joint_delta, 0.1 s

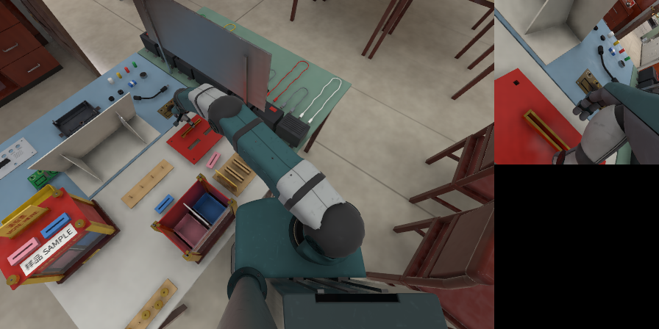R joints -40 81 48 23 -15, 603 460 864, -2 -22 -98, 61 77 -18, 64, tips 15 8 124, 21 86 125, 4 87 125. Torso joints 788. Base. Head 0 66. Camera -1 173 1717, 41 0 -91, 0 -100 0

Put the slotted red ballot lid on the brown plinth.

R501529470500499499i500500500m500500500
